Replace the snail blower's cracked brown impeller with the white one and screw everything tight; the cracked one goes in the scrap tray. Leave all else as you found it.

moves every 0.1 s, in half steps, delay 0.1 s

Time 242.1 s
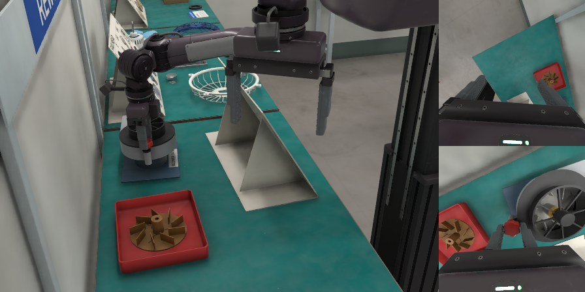C530 R446660525500600500531500595035e532593536 L517584402500600500406500534110e568499352

R504504501500606500500
R504504501499608498500
R504504501498608499500
R504504501498606501500
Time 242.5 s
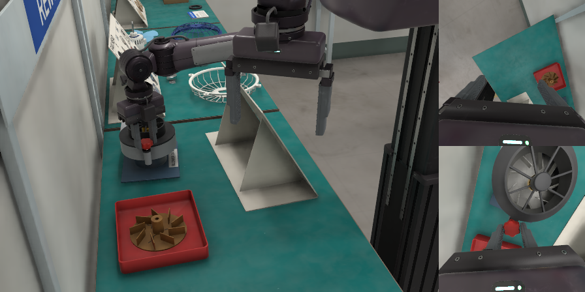C530 R446660525500600500590500544035e535595533 L517584402500600500406500534110e568499352

R504504501500606500500
R504504501498606501500
R505504503498606501500
R505504503500606500500
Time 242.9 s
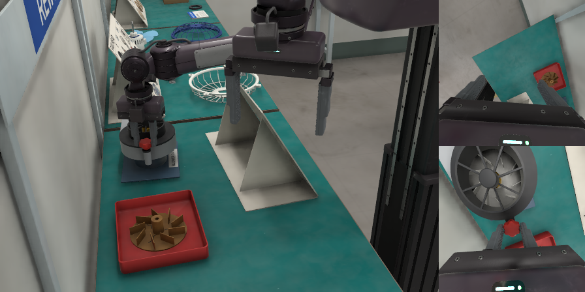C530 R446660525500600500594500467035e536595530 L517584402500600500406500534110e568499352

R505504503500608500500
R505502503500608500500e490498480
R505502503500606500500
R507502502500606500500
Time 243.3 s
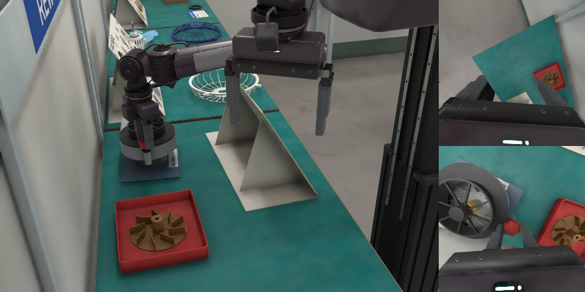C530 R446660525500600500542500409035e535595527 L517584402500600500406500534110e569499352

R507502502500606500500
R505502503500606500500
R504502501500608500500
R504502501500608500500
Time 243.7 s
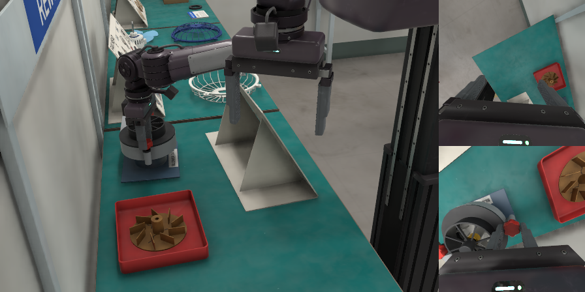C530 R446660525500600500464500407035e531593523 L517584402500600500406500534110e569499352

R504502501500606500500e468482462
R504502501499606498500
R504502501499606498500
R506502500500606500500
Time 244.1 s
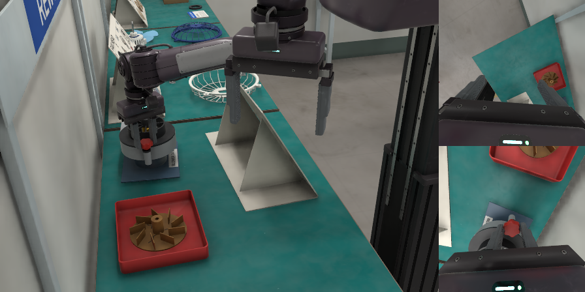C530 R446660525500600500408500461035e525589515 L517584402500600500406500534110e568499352

R506502500500604500500e480482468
R506502500498604499500e487490485
R506502500498606501500e494496493
R506502500500606500500e498500501
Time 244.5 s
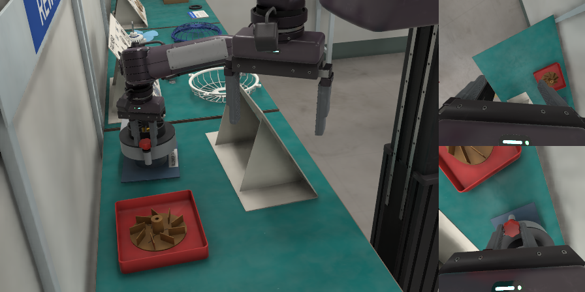C530 R446660525500600500408500539035e523587510 L517584402500600500406500534110e569499352

R506502498500606500500e498498501
R504502499500606500500e495496497
R504502501500606500500e494496495
R504502501500598500514e498500499
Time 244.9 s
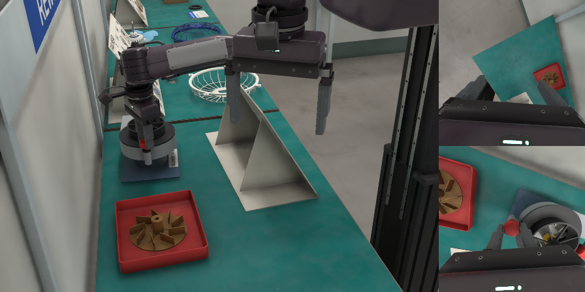C530 R446660525500600500463500593034e522587510 L517584402500600500406500534110e569499352

R504502501500562500511
hold
hold
hold
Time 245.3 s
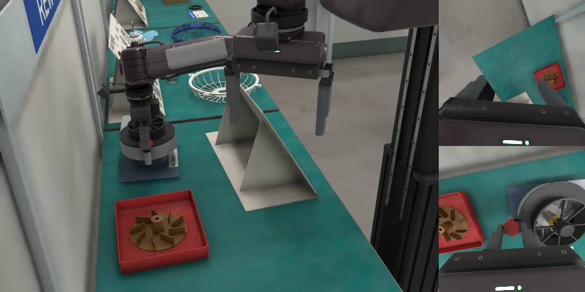C530 R446661525500600500490500600048e522587510 L517584402500600500406500534110e569499352

hold
R501498502500492500500
R501498502498456501500e508508520
R501498502498418501500
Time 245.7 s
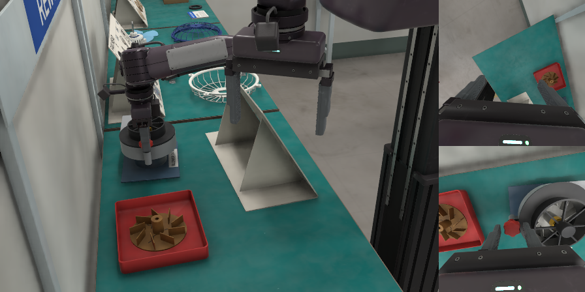C530 R446661525500600500476500597045e524588512 L517584402500600500406500534110e569499352

R503500503500400500500
R503500503500398500500
R502500501498398501500
R501498502498398501500
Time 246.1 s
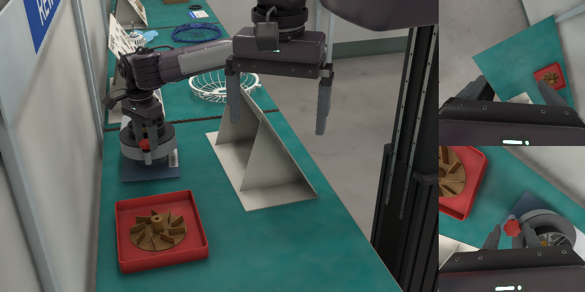C530 R446661525500600500415500553045e529592520 L517584402500600500406500534110e569499352

R501498502501398502500
R502498501498398501500
R503498503498398501500
R503500503498398501500
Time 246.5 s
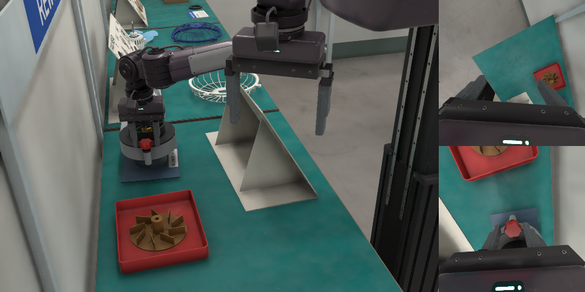C530 R446661525500600500401500487045e532593524 L517584402500600500406500534110e568499352

R503500503500398500500
R502498501500398500500
R502498501498398501500
R501498502498398501500
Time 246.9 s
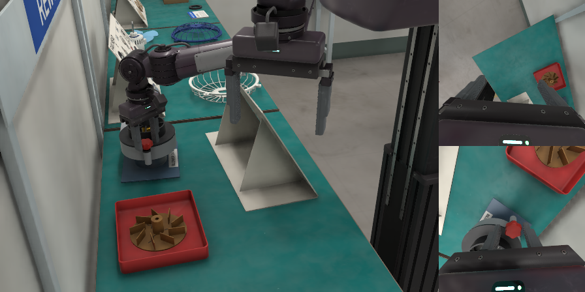C530 R446661525500600500448500415045e536595528 L517584402500600500406500534110e568499352

R501498504500398500500
R501500502500398500500
R501500502498398501500
R500498500498398501500
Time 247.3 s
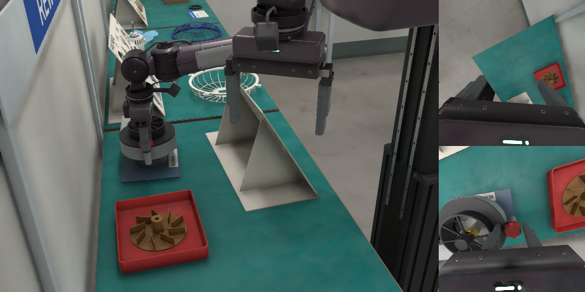C530 R446661525500600500514500401045e536595531 L517584402500600500406500534110e568499352

R502498499500398500500
R502498501500398500500
R502498501498400501500
R501498502498398501500
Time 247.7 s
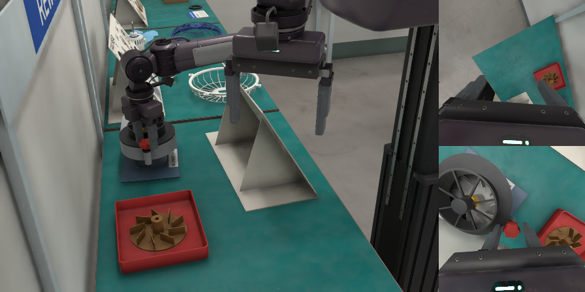C530 R446661525500600500585500447045e534594534 L517584402500600500406500534110e568499352

R501498502500398500500
R502498499500398500500
R502498499500398500500
R502500501500398500500
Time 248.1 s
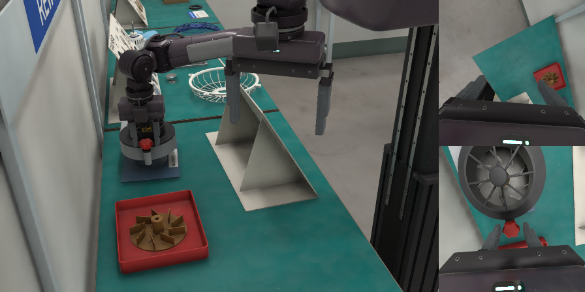C530 R446661525500600500597500523045e530593538 L517584402500600500406500534110e568499352

R502498501500398500500
R504498501500398500500
R502498501498398499500
R501498502499398498500
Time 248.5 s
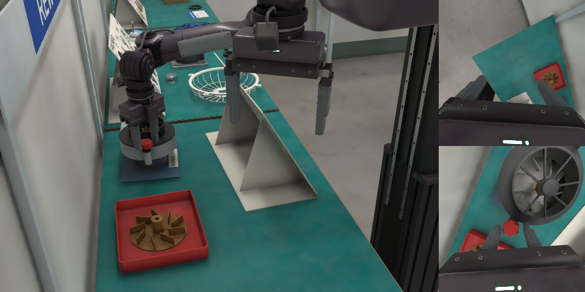C530 R447661525500600500552500585045e524589545 L517584402500600500406500534110e568499352

R500496500500398500500
R502498499498406501500
R502498501498442501500
R502498501500482500500
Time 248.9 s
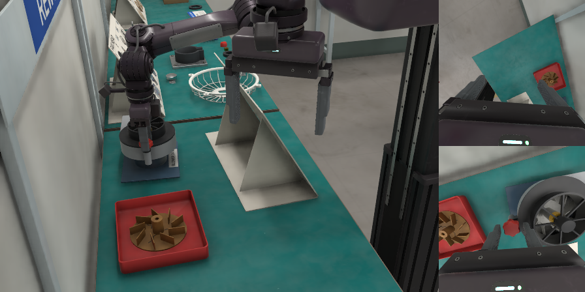C530 R446660526500600500491500600045e518585553 L517584402500600500406500534110e568499352

hold
R502498499500502500460
R500498500500500500460
R502498499500500500460
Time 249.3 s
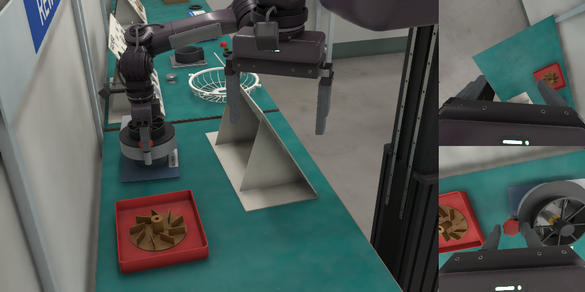C530 R446661525500600500490500599045e518584552 L517584402500600500406500534110e568499352

hold
R502498501500500500465
hold
hold
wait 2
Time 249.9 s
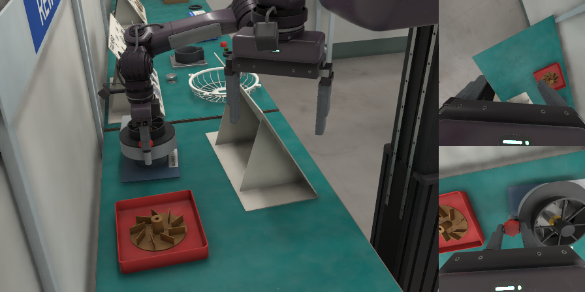C530 R446661525500600500490500599035e518584552 L517584402500600500406500534110e568499352

hold
R501498502500544500500e509512481
R500498500500588500500
R501500502500604500500
R501500502498604501500
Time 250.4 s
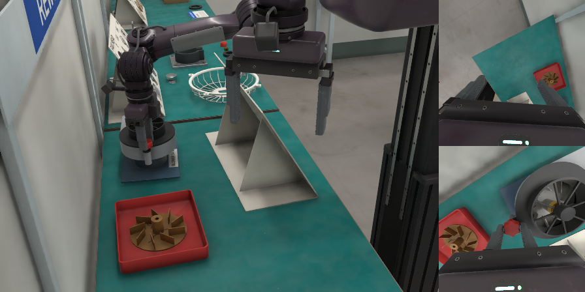C530 R446661525500600500541500591035e521588547 L517584402500600500406500534110e569499352

R501500502500602500500e528520462
R501500504500602500500
R501500504500604500500
R503500503500604500500
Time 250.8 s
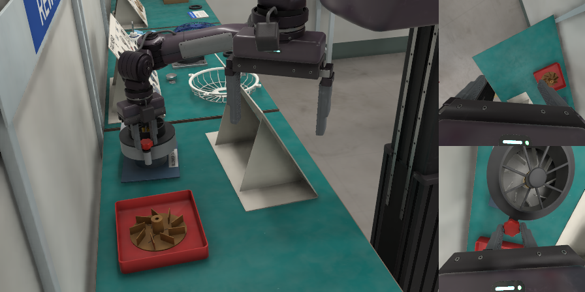C530 R446661525500600500593500536035e528592539 L517584401500600500406500534110e568499352

R504500505500602500500
R504500505500602500500
R506500505500604500500
R506500505500604500500
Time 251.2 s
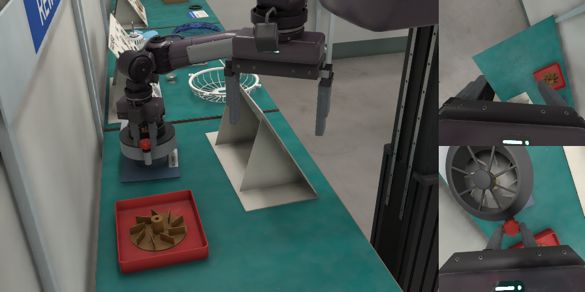C530 R446661525500600500595500469035e532594536 L517584401500600500406500534110e568499352

R506500505500602500500
R507500504500602500500
R507500502500604500500
R507500502502602499500
